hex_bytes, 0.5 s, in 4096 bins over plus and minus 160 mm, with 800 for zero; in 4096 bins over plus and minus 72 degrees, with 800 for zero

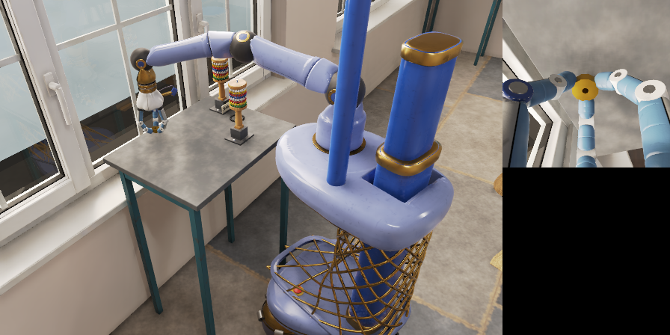R -351 775 1273, 0 100 0, 5 0 -100, 22, tips 0 -20 146, 16 9 145, -15 9 145. Base. Camera 1609, -1 60 80, 100 2 0

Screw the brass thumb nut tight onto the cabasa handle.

99E8336847F77FA79DF2B800800800800800800800800800800800800
